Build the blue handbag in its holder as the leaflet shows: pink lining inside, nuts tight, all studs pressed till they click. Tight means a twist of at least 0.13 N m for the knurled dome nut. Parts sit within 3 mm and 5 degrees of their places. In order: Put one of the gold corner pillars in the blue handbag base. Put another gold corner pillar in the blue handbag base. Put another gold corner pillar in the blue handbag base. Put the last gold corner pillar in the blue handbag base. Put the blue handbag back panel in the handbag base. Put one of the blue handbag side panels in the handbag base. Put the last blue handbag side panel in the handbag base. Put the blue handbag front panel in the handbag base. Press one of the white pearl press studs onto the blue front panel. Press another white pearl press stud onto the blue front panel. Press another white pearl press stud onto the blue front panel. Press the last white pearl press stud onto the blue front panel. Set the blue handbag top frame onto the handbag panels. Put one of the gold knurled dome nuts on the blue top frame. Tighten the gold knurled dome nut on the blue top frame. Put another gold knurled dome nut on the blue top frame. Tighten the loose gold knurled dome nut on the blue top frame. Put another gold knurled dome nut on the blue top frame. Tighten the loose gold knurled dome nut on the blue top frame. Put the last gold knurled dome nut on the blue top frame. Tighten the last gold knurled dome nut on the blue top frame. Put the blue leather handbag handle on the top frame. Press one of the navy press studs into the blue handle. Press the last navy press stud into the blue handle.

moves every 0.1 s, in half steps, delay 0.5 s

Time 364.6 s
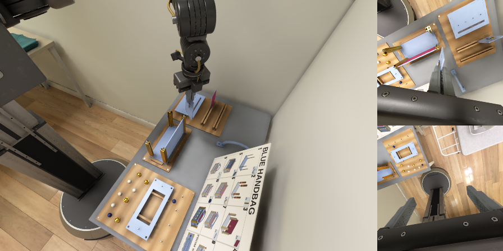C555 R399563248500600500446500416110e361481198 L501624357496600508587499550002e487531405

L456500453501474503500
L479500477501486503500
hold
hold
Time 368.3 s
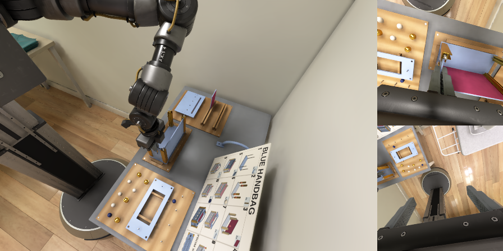C555 R399563248500600500446500416110e361481198 L470660328501600499543501590003e493556372

L531438537500478500500
L550438563500462500503
L566444583500452500500
L574462592502446501500e477464611
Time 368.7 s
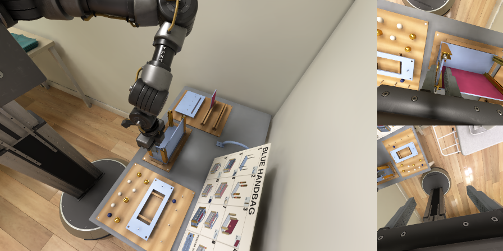C555 R399563248500600500446500416110e361481198 L470660328500600499543501590018e493555372

L581482597502442501500e471478608
L582502595500444500500e468496594
L584516599500444500500e468506584
L583522601500444500500
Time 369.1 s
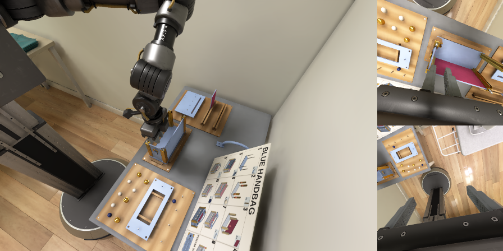C555 R399563248500600500446500416110e361481198 L477647336501600499526501597018e492545389

L585524602502444501500
L585524602500444500500
L586522600501444498500
L586522603501444498504
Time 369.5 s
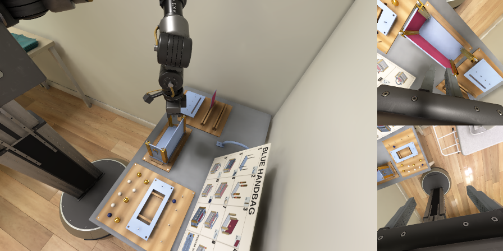C555 R399563248500600500446500416110e361481198 L493644355501600499486501599021e486543409

L584522599500444500500
L582522598500446500500e506516490
L578522593501448498500e511518479
L567518576501458498500
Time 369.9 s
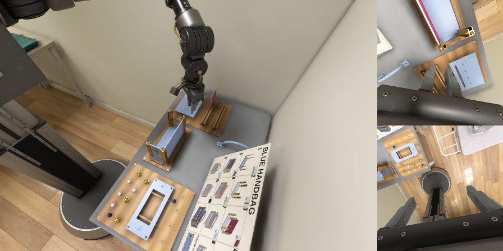C555 R399563248500600500446500416110e362481198 L508649373500600499454500589021e482545417

L547512556501468498500
L528506530501482498500
hold
hold
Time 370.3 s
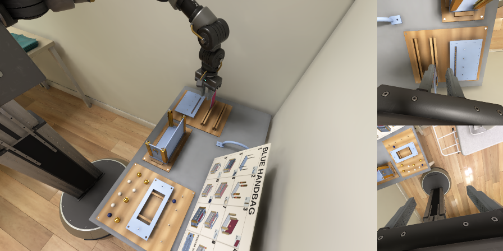C555 R399563248500600500446500416110e361481198 L525653394499600499423500564025e481549419

hold
L500500500500500500500
L500502500500500500493
L500516500
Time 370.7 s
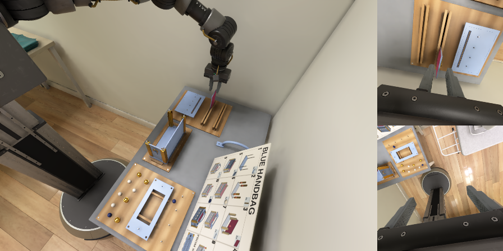C555 R400563248500600500446500416110e361481198 L536656406500600499410500544025e483553414

L498528499
L500536500
L500534500
L501522498
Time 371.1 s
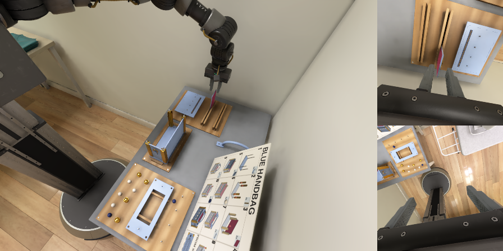C555 R399563248500600500446500416110e361481198 L536656406500600500410500543025e483553414

L501508498500500500482
L500500500
hold
hold
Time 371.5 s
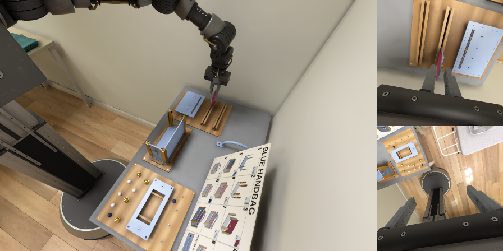C555 R399563248500600500446500416110e361481198 L536661406500600500410500544018e484556412

L500496500
L500480500
L500456500500502500500
L497424501499518502500
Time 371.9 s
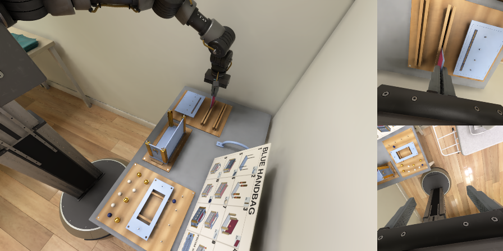C555 R399563248500600500446500416110e361481198 L536664406500600500410500544003e484558410

L497398498498536503500
L489386491496556502500
L475392479495570504500
L450414456496578507500
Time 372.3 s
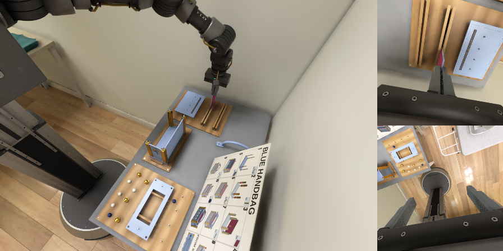C555 R400563248500600500446500416110e361481198 L536661406500600500410500544002e484557411

L426442434497580508500
L411464417497580508500
L402472409497580508500
L400476408499580509500
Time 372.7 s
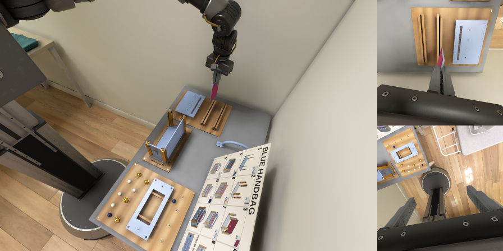C555 R399563248500600500446500416110e361481198 L535642405499600498426501567002e482546417

L399476409499578509500e510476480
L406478414499574509500e517474470
L414480423500566507500e520476461
L435486442501552506500
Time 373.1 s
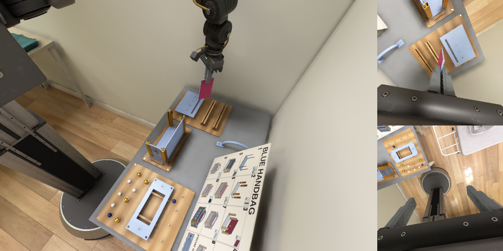C555 R399563248500600500446500416110e361481198 L520630392494600498471500596002e478538423

L457490460501534506500
L477496480501518503500
hold
hold
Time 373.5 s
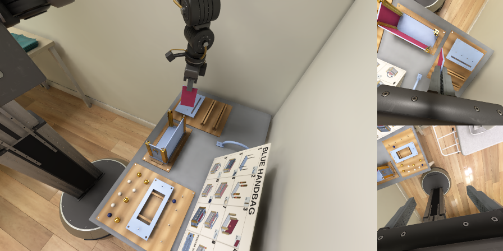C555 R399563248500600500446500416110e361481198 L499625372489599503529500596002e480533419

hold
hold
L497514501
L494528501
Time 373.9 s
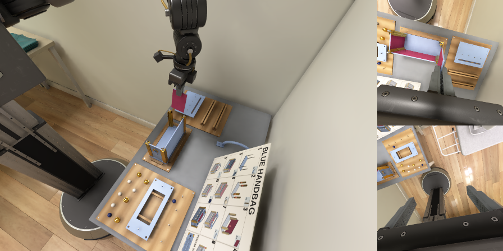C555 R399563248500600500446500416110e362481198 L494624367488599506544500590002e482531415

L493534503
L495530504
L496522502
L497516501
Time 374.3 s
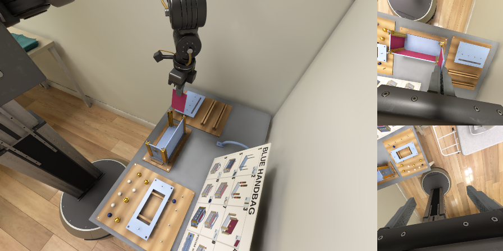C555 R399563248500600500446500416110e362481198 L494624367488599506544500590002e482531415

L498512499499500497500
L497510501497500493500
L496510502497500493500
L493514503495500492500
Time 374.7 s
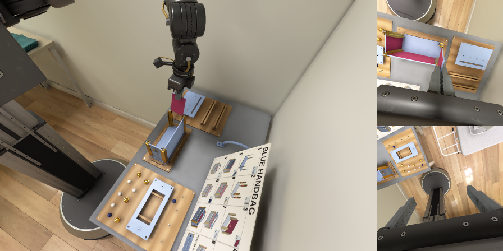C555 R400563248500600500446500416110e361481198 L493631368488599506544500590002e483534415

L491520504495500490500
L490526505493500486500
L492536505494500487500e489530521
L493550503
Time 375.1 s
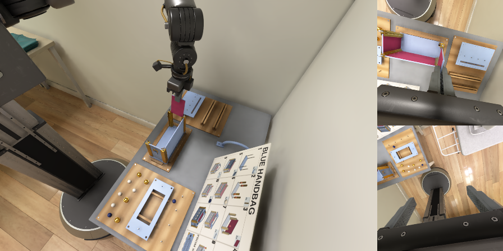C555 R399563248500600500446500416110e361481198 L492633368490599505544500590002e483536415

L497564501
L500574500
L500574500e505548489
L500564500
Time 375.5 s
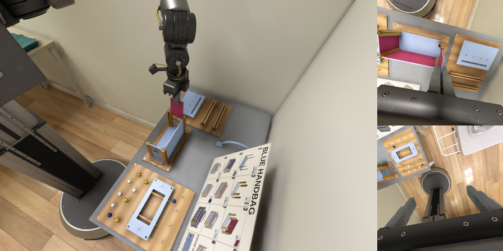C555 R399563248500600500446500416110e362481198 L490639369499600501544500590002e480540420

L499548502
L500532500
hold
L498504499
